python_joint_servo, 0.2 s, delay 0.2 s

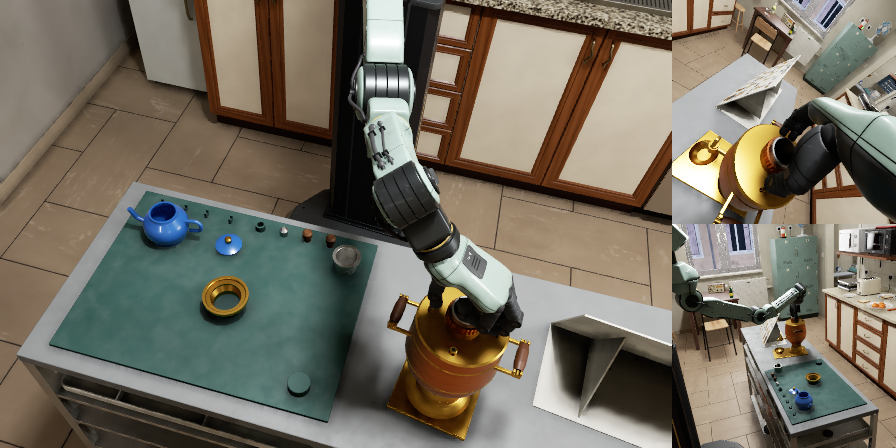R joints -19 60 54 34 -96 -58, 725 357 285, 0 0 -100, 5 100 0, 74, tips 19 9 149, 31 102 150, 8 102 150, -13 48 80. Torso joints 691. Base. Camera 1274 299 1093, -61 -18 -77, -33 94 4
arm.servo_j([-0.340, 1.039, 0.943, 0.595, -1.678, -1.017])
arm.gripper.move(0.074)
arm.move_thumb(0.019, 0.009, 0.149)
arm.move_index(0.031, 0.102, 0.150)
arm.move_middle(0.008, 0.102, 0.150)
arm.move_ring(-0.013, 0.048, 0.080)
torso.move(0.691)
base.move(0.000, 0.000, 0.000)

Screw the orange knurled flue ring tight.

arm.servo_j([-0.340, 1.038, 0.944, 0.595, -1.678, -1.015])
arm.gripper.move(0.060)
arm.move_thumb(0.020, 0.017, 0.149)
arm.move_index(0.030, 0.094, 0.150)
arm.move_middle(0.008, 0.094, 0.150)
